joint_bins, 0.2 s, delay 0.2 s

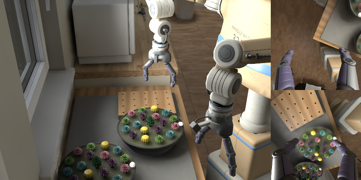R joints 112 43 -118 133 -70 3 52, 291 -277 242, 0 0 -100, -58 82 0, 100, tips 0 -59 146, 0 58 147. L joints 118 24 -122 96 -68 23 -111, 419 233 299, 0 0 -100, 0 -100 0, 126, tips 0 75 146, 0 -74 147. Torso joints 629. Base. Camera 956 805 982, -39 -76 -53, -88 47 -2

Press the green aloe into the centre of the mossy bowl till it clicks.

done
